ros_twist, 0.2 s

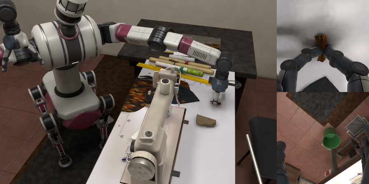R 400 -250 1033, 0 0 -100, 0 100 0, 126, tips 0 -75 145, 23 74 147, 0 74 147, -23 74 147. L 782 545 778, 1 0 -100, 60 -80 1, 0, tips 0 10 144, 23 -97 134, 0 -8 145, -23 -97 133. Camera 1491 -300 1649, -68 39 -62, 49 87 0

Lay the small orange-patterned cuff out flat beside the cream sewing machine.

right_twist: {linear: {x: 0.000, y: 0.000, z: 0.000}, angular: {x: 0.00, y: 0.00, z: 0.00}}
right_gripper: {position: 0.126}
right_thumb: {thumb_x: 0.000, thumb_y: 0.000, thumb_z: 0.000}
right_index: {index_x: 0.000, index_y: 0.000, index_z: 0.000}
right_middle: {middle_x: 0.000, middle_y: 0.000, middle_z: 0.000}
right_ring: {ring_x: 0.000, ring_y: 0.000, ring_z: 0.000}
left_twist: {linear: {x: 0.000, y: 0.000, z: 0.015}, angular: {x: 0.00, y: 0.00, z: 0.00}}
left_gripper: {position: 0.000}
left_thumb: {thumb_x: 0.000, thumb_y: 0.000, thumb_z: 0.000}
left_index: {index_x: 0.000, index_y: 0.006, index_z: 0.002}
left_middle: {middle_x: 0.000, middle_y: 0.000, middle_z: 0.000}
left_ring: {ring_x: 0.000, ring_y: 0.021, ring_z: 0.015}
